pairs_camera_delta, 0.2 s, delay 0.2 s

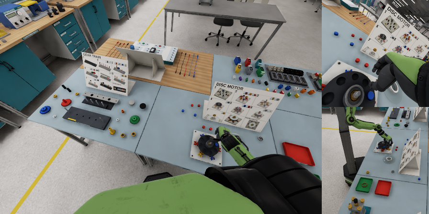R 363 193 796, 1 53 85, 41 -77 48, 31, tips 15 24 124, 24 70 125, 6 70 125, -10 40 62. Base. Head -10 56. Camera 856, 0 -56 -83

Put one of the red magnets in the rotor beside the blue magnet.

position x=+8 y=-50 z=+48 rotation rx=+1.3 ry=+3.1 rz=+4.7 grip=+5 thumb thumb_x=+0 thumb_y=-2 thumb_z=+0 index index_x=+0 index_y=+2 index_z=+0 middle middle_x=+0 middle_y=+2 middle_z=+0 ring ring_x=+0 ring_y=+1 ring_z=+4 | base forward=+0 left=+0 turn_left=+0.0
